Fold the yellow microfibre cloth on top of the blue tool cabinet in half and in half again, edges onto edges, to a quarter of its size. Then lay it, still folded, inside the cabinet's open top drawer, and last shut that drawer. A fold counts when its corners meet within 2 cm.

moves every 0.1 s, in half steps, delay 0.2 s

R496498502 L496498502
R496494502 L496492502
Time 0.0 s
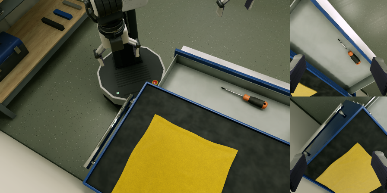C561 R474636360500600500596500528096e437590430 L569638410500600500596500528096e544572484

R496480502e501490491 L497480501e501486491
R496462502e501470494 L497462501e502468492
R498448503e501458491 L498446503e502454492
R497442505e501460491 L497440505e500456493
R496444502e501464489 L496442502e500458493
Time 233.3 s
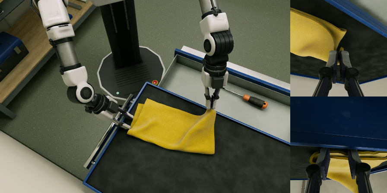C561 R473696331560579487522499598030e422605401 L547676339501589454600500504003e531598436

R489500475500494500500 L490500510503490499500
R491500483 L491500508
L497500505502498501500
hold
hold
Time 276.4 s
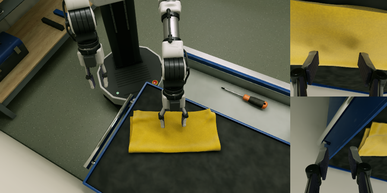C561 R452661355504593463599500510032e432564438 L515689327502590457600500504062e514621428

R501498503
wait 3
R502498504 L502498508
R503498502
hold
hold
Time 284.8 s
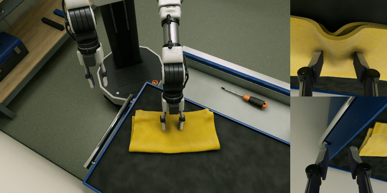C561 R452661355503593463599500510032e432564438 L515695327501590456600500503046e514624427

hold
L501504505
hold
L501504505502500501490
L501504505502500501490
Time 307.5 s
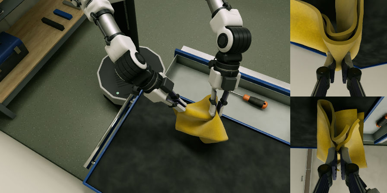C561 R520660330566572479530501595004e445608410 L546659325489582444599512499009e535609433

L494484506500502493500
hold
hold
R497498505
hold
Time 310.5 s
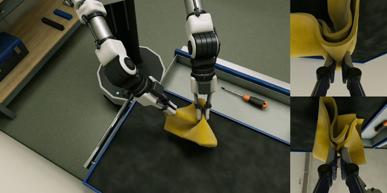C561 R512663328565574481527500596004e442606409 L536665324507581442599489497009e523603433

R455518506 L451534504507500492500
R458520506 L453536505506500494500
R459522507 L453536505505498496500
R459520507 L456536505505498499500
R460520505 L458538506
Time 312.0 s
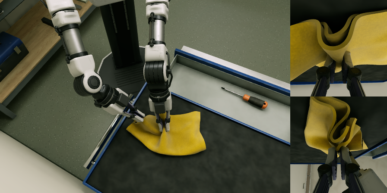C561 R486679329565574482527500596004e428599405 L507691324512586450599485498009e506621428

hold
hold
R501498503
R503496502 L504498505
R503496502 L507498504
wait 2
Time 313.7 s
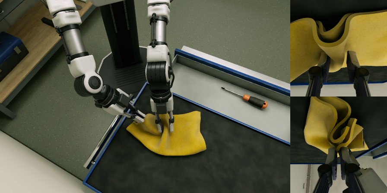C561 R486679329565574482527500596004e428600405 L509691324511586450599485497034e507622428

L516466512501500505500
L526454515504498514500
L540450523508496523492
L555462536511496520500
L567484548517494514485
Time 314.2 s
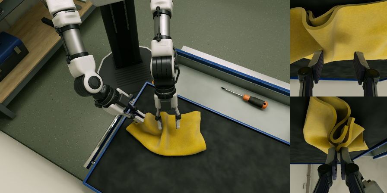C561 R486679329565574482527500596004e428600405 L512685325508587451599490498048e509616429

L574508556521492507500
R500498504 L573524553521492503500
L561536539
L544538523507498500500
L526532510
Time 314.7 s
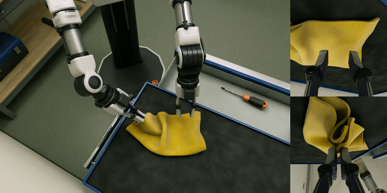C561 R486679329565574482527500596004e428600405 L528682335500593463600501503033e520607431

L515520506
hold
L501502505
hold
hold
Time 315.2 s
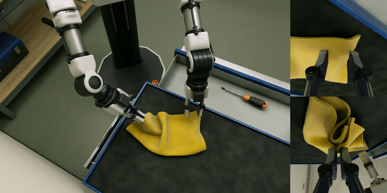C561 R486679329565574482527500596004e428600405 L534689337501594466600501504033e524610431

hold
hold
L498498503
L496498502
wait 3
L501498505
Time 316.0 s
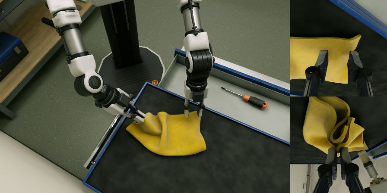C561 R486679329565574482527500596004e428600405 L534689337501594466600500504033e524611431

L505500507497500501500
L509502508496500500500
L509504508494502499500
L509504508494502499500
L509504508494502499500
L506506506
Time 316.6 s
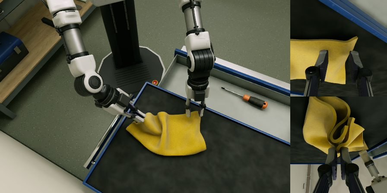C561 R486679329565574482527500596004e428600405 L536690338501593463600500503033e525609431

L502508504
L500510504
L500510504
L500510504
L498510503
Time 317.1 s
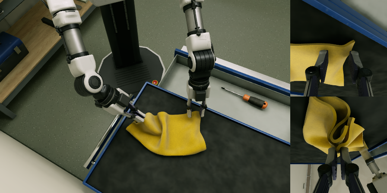C561 R486679329565574482527500596004e428600405 L537692338501592461600500503033e525608431

L499510502
L501510503
L500512504
L500512504
L500514504
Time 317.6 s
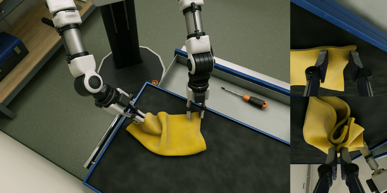C561 R486679329565574482527500596004e428600405 L537695338501592461600500503033e525610431

L500498504
hold
hold
hold
hold
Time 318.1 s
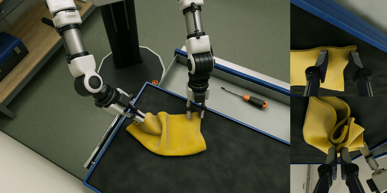C561 R486679329565574482527500596004e428600405 L537695338501592461600500503033e525611431

hold
L500500504500500500490
L498502503500500500490
L498502503500500500490
L500504504500500500490
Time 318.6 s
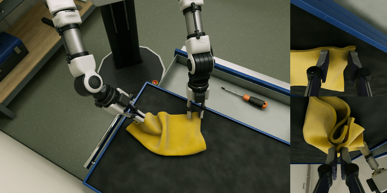C561 R486679329565574482527500596004e428600405 L537695338501592461600500503025e525610431

L501504503500500500490
L501504503500500500493
L501504503500500500494
L500504504500500500495
hold
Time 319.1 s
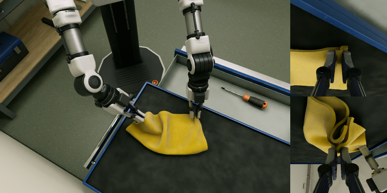C561 R486679329565574482527500596004e428600405 L537695338501592461600500503008e525611431

hold
hold
L501494503
L499484502
L500470500
L500460500
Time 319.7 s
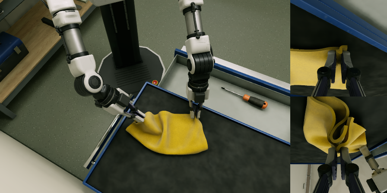C561 R486679329565574482527500596004e428600405 L537695338501592461600500503007e525610431

L499454502
L499454502
L499464502
L500476500
L499488502
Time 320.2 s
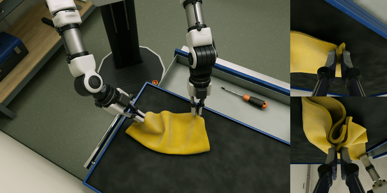C561 R486679329565574482527500596004e428600405 L537686338501592461600500503007e525606432

hold
hold
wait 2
L499484497497500501500
L501470491493500500500
L499454486488500500500
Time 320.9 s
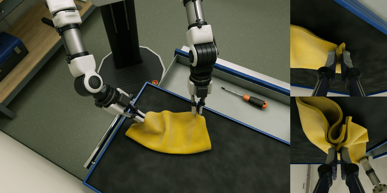C561 R486679329565574482527500596004e428600405 L537684337501592461600500503007e525605433

L498446483487500499500
L498440480484500500500
L500444479484500500500
L500454484487500499500
L501468491491500499500
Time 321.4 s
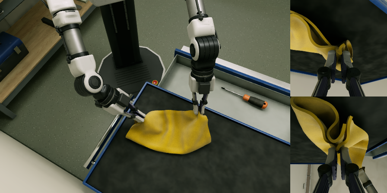C561 R486679329565574482527500596004e428600405 L537673333501588453600500503007e524601434

L499482497
hold
hold
hold
hold
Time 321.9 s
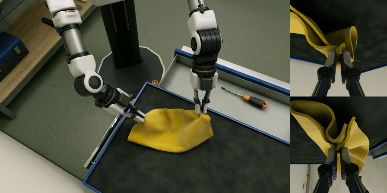C561 R486679329565574482527500596004e428600405 L537666330501585447600500503007e524599435

hold
R496488500 L499498502
R491478495 L501496498
R488466489 L503496495
R486462488 L504494493
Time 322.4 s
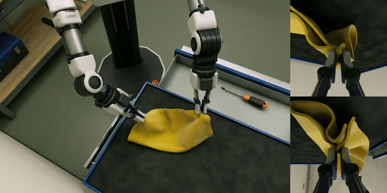C561 R486679329565574482527500596004e428600405 L537666330501585447600500503007e524599435

R486458485 L502494492
R487458483 L502492492
R488458481 L501494491
R490460481 L500492488498500499500
R493468484 L500494493
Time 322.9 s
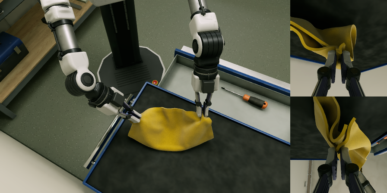C561 R483670325565574482527500596004e425598405 L537666327501585447600500503007e525603433

R497480489 L499494497
R499490497 L499494502
R499494502
hold
hold
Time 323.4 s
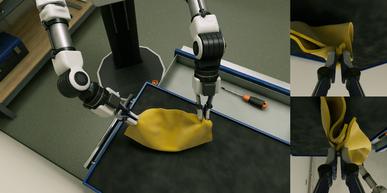C561 R482664321564574482527500596004e424599403 L537664324501585447600500502007e526608432

hold
hold
hold
L500498507
hold
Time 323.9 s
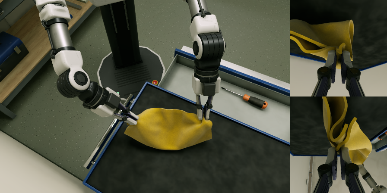C561 R482663320565574482527500596004e424599403 L537664324501585447600500502007e526608432

L500498507
hold
hold
hold
hold
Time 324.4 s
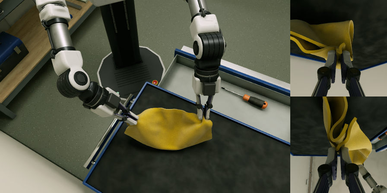C561 R482663321565574482527500596004e424599403 L538664324501585447600500502007e526607432

hold
hold
hold
hold
hold
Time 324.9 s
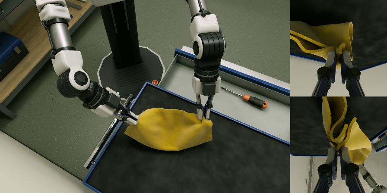C561 R482663321565574482527500596004e424599403 L538664324501585447600500502007e526607432

R499496490498502499500 L498488499496500500500
R501492475498508496500 L499476490490500501500
R499488458497514494500 L497464482486500501500
R499490449495516493500 L497462477484500500500
R498504455498514496500 L497474482487500499500
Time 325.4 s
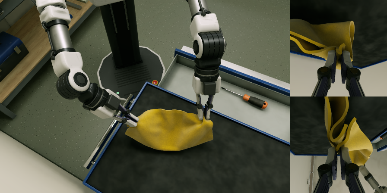C561 R482663318565574480529500596004e424602402 L537662323501583445600500502007e526607432

R501524470500512500500 L497494489491500499500
R500540496501504505500 L499520506498500499500
R503546518500496507500 L501538522504500500500
R501540538500488504500 L504546537507500500500
R501534547499484502500 L505546544509500501500
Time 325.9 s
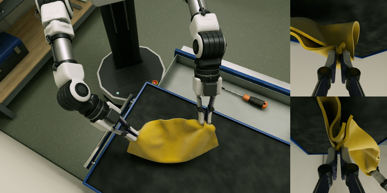C561 R482666308563573474538500593004e424614398 L537659318501579438600500502007e526609431

R501532551502484501500 L505546547511500501500
R502534552502488501500 L506546545512500500500
R504534553501492503500 L507546543512500500500
R504534553501496503500 L506544542512500500500
R503532555 L506544542513500501500
